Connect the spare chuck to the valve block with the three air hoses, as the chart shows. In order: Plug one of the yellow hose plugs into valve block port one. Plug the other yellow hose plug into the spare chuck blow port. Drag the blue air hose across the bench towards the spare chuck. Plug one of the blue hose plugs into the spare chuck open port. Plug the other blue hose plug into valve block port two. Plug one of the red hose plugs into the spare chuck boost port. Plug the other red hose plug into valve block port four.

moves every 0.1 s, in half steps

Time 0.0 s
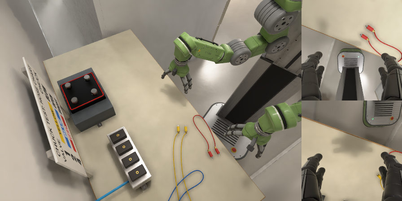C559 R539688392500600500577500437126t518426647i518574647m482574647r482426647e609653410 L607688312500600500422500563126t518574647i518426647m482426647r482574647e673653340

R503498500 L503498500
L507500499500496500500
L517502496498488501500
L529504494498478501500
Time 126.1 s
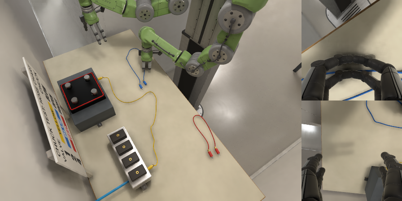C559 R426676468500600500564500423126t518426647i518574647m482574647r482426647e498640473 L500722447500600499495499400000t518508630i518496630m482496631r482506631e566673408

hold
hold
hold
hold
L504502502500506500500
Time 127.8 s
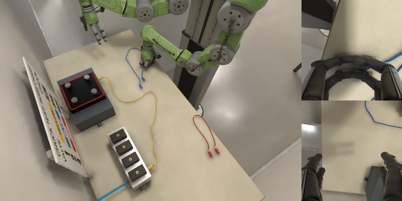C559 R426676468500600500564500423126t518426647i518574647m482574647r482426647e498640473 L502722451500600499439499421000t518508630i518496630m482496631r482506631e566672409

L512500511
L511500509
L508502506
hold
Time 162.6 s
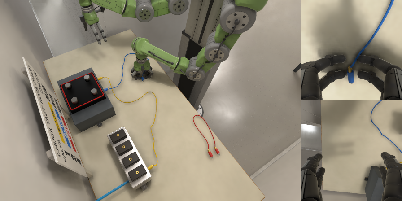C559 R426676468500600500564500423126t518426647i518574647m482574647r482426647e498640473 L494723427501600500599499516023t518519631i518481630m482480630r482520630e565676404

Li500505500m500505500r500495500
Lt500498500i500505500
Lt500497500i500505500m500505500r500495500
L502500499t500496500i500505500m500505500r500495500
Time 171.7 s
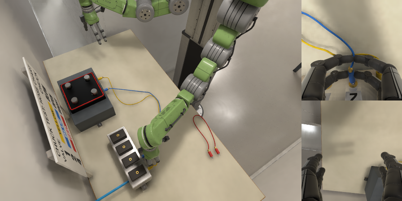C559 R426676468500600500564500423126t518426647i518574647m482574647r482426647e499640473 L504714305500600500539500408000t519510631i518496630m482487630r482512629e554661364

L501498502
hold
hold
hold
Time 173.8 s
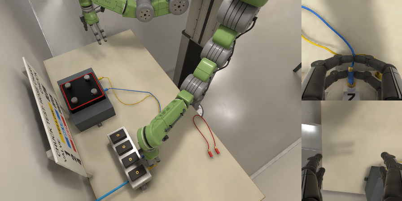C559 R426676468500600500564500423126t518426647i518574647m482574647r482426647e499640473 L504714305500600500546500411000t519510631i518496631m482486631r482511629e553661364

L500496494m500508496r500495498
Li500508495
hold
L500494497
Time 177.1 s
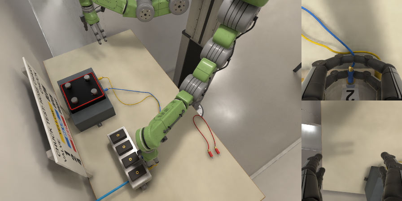C559 R426676468500600500564500423126t518426647i518574647m482574647r482426647e498640473 L502714304500600500546500411000t519508630i518498630m482487630r482510629e552660362

hold
hold
L495496497
L496496498
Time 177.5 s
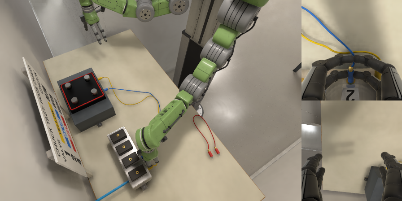C559 R426676468500600500564500423126t518426647i518574647m482574647r482426647e498640473 L502713304500600500546500411000t519508630i518498630m482487630r482510629e552660362

L499496498
L500496500
L503496500
L504496502
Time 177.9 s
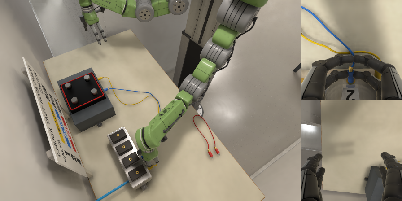C559 R426676468500600500564500423126t518426647i518574647m482574647r482426647e498640473 L502713304500600500546500411000t519508630i518498630m482487630r482510629e552660363

hold
L504498502
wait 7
Lt500491494i500513491m500515492r500488493
L504498502t500499497i500501496m500507496r500496497
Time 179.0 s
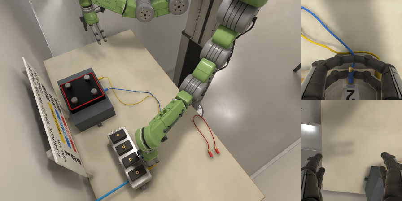C559 R426676468500600500564500423126t518426647i518574647m482574647r482426647e499640473 L502713304500600500546500411000t519508630i518497630m482487630r482510629e552660363

Lt500508499i500488500m500497499r500506500
Lt499511501i500483501m500494500r500509501
Lt499511501i500483501m500493500r500509501
Lt500506501i500490501
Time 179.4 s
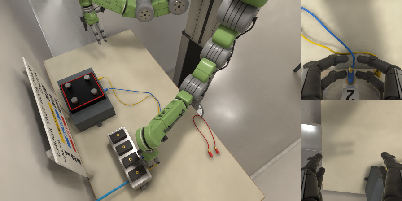C559 R426676468500600500564500423126t518426647i518574647m482574647r482426647e499640473 L503713304500600500546500411019t518518631i518483630m482482630r482517630e553660363

L501496502t500501500i500497500m500498500r500502501
L501492502
Lm500501500
hold
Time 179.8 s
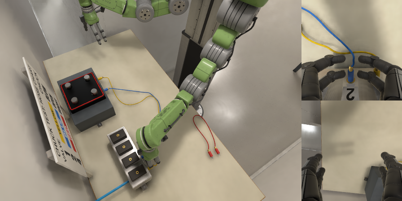C559 R426676468500600500564500423126t518426647i518574647m482574647r482426647e499640473 L503712304500600500546500411024t518520631i518480630m482480630r482520631e553660363

hold
hold
L503482503
L510466505499498498500
L532460512499492498500
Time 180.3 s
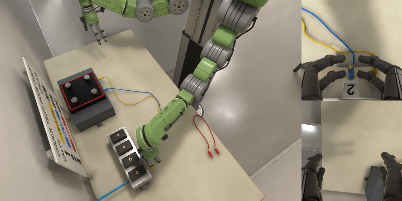C559 R426676468500600500564500423126t518426647i518574647m482574647r482426647e499640473 L503709305500600499547499412023t518519631i518480630m482481630r482520631e553660364

L555462521500484500500
L573474524500476500500
L579490522500470500500
L578500515502466499500
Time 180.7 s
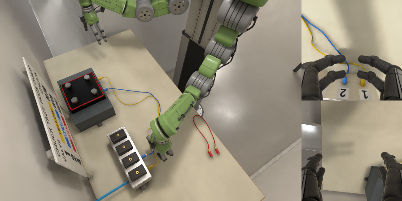C559 R426676468500600500564500423126t518426647i518574647m482574647r482426647e499640473 L517703309500600498561499421023t518519631i518480630m482481630r482520631e562663370

L576502509502464499500
L575506504502462499500
L574508500502462499500
L571508497502464499500
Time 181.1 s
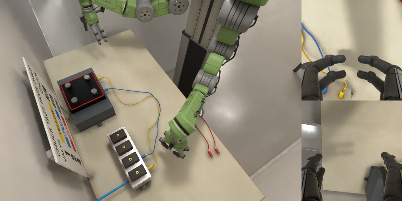C559 R426676468500600500564500423126t518426647i518574647m482574647r482426647e498640473 L533704310500600499580499440023t518519631i518480630m482481630r482520631e569665375

L568506497502464499500
L570506496500464500500
L570506496500464500500
L565508499502464499500
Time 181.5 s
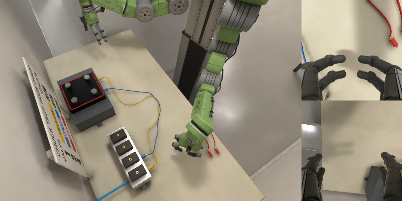C559 R426676468500600500564500423126t518426647i518574647m482574647r482426647e499640473 L548706309499600499593500464023t518519631i518480630m482481630r482520631e575667378

L561508501500464497500
L559510502499464498500
L558510506500464500500
L557510509500464500500
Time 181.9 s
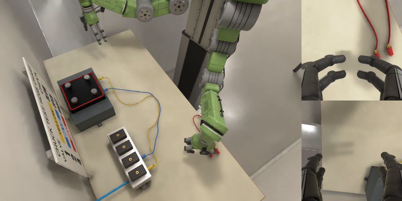C559 R426676468500600500564500423126t518426647i518574647m482574647r482426647e498640473 L561708309500600500600500491023t518519631i518480630m482481630r482520631e578669382

L556510507500464500500
L555512506502464499500
L551512504500464497500
L544512505499468498500
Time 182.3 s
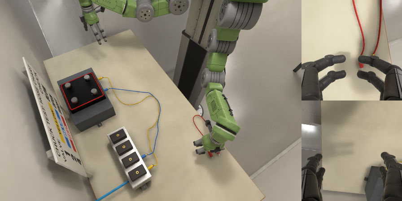C559 R426676468500600500564500423126t518426647i518574647m482574647r482426647e498640473 L573711310500600500598500518023t518519631i518480630m482481630r482520631e581671384

L535510504500474500500
L529506504500480500500
L521504503500486500500
L510502502500492500500
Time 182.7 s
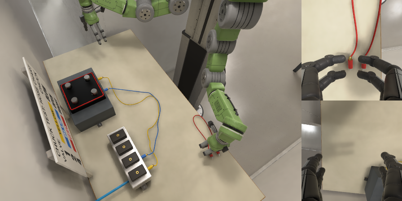C559 R426676468500600500564500423126t518426647i518574647m482574647r482426647e498640473 L579712311500600500594500533023t518519631i518480630m482481630r482520631e582672386

hold
hold
hold
L497502503
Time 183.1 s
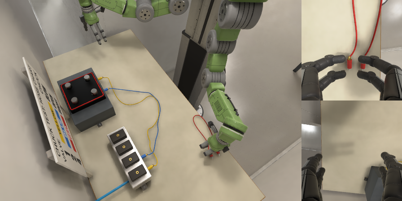C559 R426676468500600500564500423126t518426647i518574647m482574647r482426647e498640473 L579712311500600500594500535023t518519631i518480630m482481630r482520631e582672386

L495506504500498497500
L495508504
L494508502
L494508502500498500500
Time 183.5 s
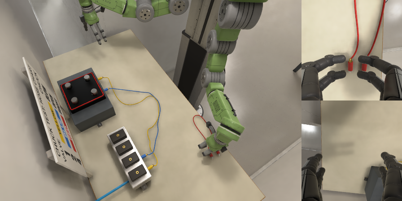C559 R426676468500600500564500423126t518426647i518574647m482574647r482426647e498640473 L578714311501600500593499536023t518519631i518480630m482481630r482520631e581673386

L495508504
L497510503
L497512503
L497510503
